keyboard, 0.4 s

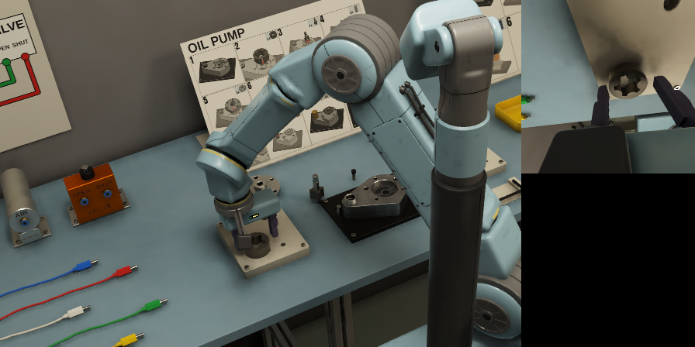R -147 921 980, 0 100 0, 91 0 41, 58. Camera 972, -7 61 79, 99 12 0

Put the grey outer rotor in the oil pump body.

> d1 f4
